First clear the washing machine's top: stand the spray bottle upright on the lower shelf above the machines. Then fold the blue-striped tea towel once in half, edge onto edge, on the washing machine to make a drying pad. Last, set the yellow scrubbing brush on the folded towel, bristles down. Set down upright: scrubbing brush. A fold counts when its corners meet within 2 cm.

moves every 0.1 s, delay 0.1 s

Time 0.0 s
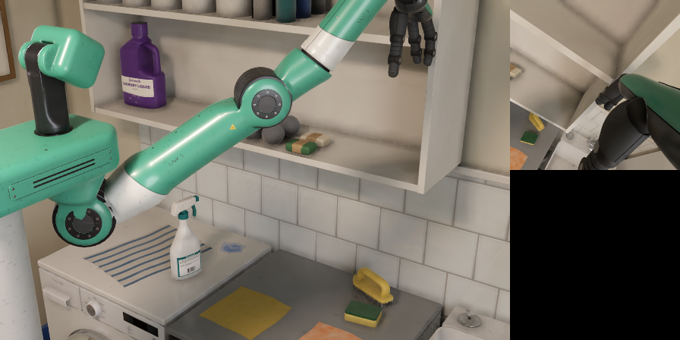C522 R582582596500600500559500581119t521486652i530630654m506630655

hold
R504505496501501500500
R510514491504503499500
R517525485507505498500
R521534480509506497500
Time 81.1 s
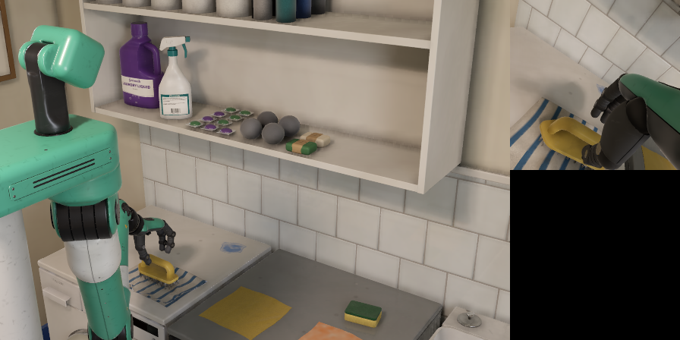C522 R418754699510598514558482579057t521520653i530597655m506597655

R500461483t500483500i500517500m500517500
R500461480t500482500i500514500m500517499
R500464481t501484499i500516499m500517499
R500473486t500489499i500512499m500512500
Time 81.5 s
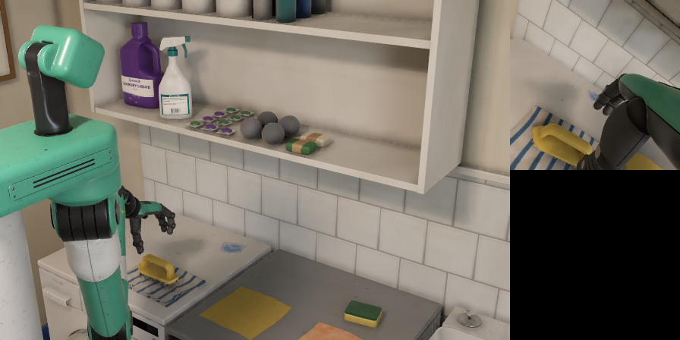C522 R418737692510598515558482579100t521498653i530618655m506619655

R501482491t500494499
R501491496
hold
hold
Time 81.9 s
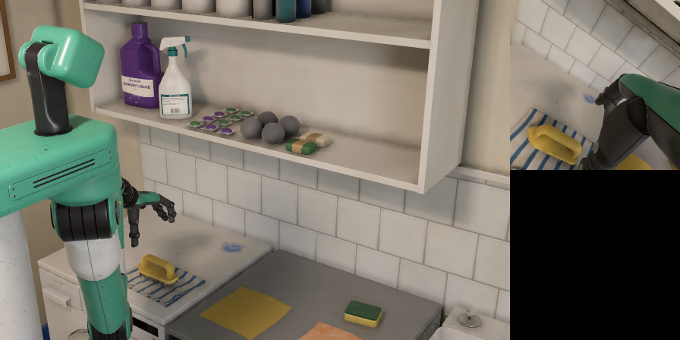C522 R418728688510598515558482579119t521486652i530628654m505630655

hold
hold
hold
hold
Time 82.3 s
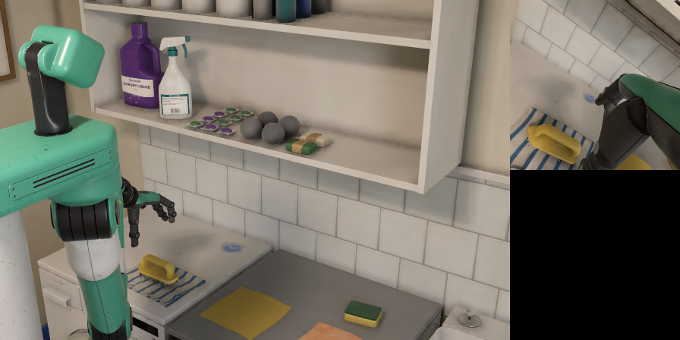C522 R418728688510598514558483579119t521486652i530628654m505630655

hold
hold
hold
hold
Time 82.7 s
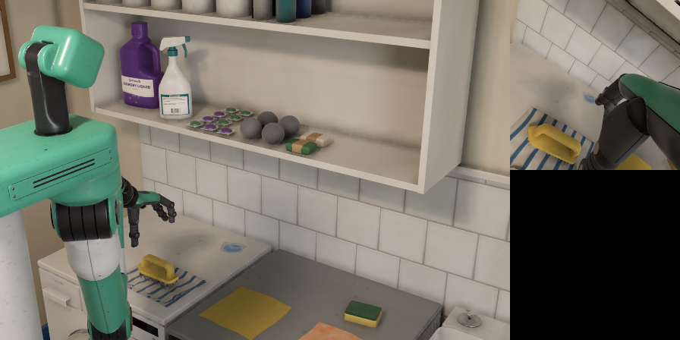C522 R418728688510598514558483579119t521486652i530628654m505630655

done
